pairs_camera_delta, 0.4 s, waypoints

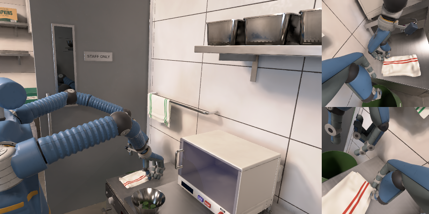R -64 480 1560, -1 98 19, 64 -14 76, 14, tips 27 56 197, 37 95 199, 7 97 199, -22 94 194. L -185 356 1677, -19 94 27, -94 -26 24, 29, tips 26 -37 198, 27 -113 200, 11 -70 119, -18 -64 106. Camera 859, 4 -97 -23

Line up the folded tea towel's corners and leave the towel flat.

R: position x=-2 y=+4 z=+1 rotation rx=-0.8 ry=+6.1 rz=+1.5 grip=-13 thumb thumb_x=+1 thumb_y=+9 thumb_z=-2 index index_x=+0 index_y=-6 index_z=-2 middle middle_x=+0 middle_y=-2 middle_z=-1 ring ring_x=+0 ring_y=-2 ring_z=+0 | L: position x=+0 y=+1 z=-1 rotation rx=+0.3 ry=-0.6 rz=+0.4 grip=+1 thumb thumb_x=+0 thumb_y=+0 thumb_z=+0 index index_x=+0 index_y=+0 index_z=+0 middle middle_x=+0 middle_y=+0 middle_z=-1 ring ring_x=+0 ring_y=+0 ring_z=+0
